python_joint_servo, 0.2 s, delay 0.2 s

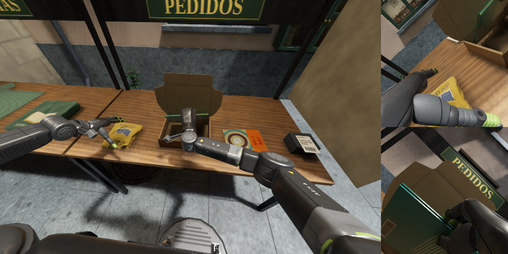R joints 57 5 -84 78 -32 -64 85, 608 95 996, 78 3 -63, 61 21 76, 3, tips 18 35 125, 26 54 125, 4 53 126, -12 52 122, -26 54 109. L joints 64 89 -81 106 74 -29 15, 442 447 976, 14 -3 -99, -98 17 -14, 96, tips 80 10 105, 25 -136 106, 4 -143 111, -22 -144 99, -36 -119 90. Torso joints 370. Base. Camera 74 13 1463, 69 8 -72, 11 -99 0
right.servo_j([1.001, 0.085, -1.467, 1.359, -0.562, -1.115, 1.486])
right.gripper.move(0.003)
right.move_thumb(0.018, 0.035, 0.125)
right.move_index(0.026, 0.054, 0.125)
right.move_middle(0.004, 0.053, 0.126)
right.move_ring(-0.012, 0.052, 0.122)
right.move_little(-0.026, 0.054, 0.109)
left.servo_j([1.116, 1.562, -1.415, 1.853, 1.292, -0.506, 0.258])
left.gripper.move(0.096)
left.move_thumb(0.080, 0.010, 0.105)
left.move_index(0.025, -0.136, 0.106)
left.move_middle(0.004, -0.143, 0.111)
left.move_ring(-0.022, -0.144, 0.099)
left.move_little(-0.036, -0.119, 0.090)
torso.move(0.370)
base.move(0.000, 0.000, 0.000)

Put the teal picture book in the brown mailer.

right.servo_j([0.974, -0.004, -1.481, 1.220, -0.625, -1.181, 1.576])
right.gripper.move(0.000)
right.move_thumb(0.015, 0.067, 0.111)
right.move_index(0.020, 0.036, 0.116)
right.move_middle(0.005, 0.047, 0.122)
right.move_ring(-0.012, 0.049, 0.120)
right.move_little(-0.025, 0.053, 0.109)
left.servo_j([1.116, 1.562, -1.415, 1.854, 1.291, -0.506, 0.258])
left.move_index(0.025, -0.137, 0.104)
left.move_ring(-0.022, -0.145, 0.097)
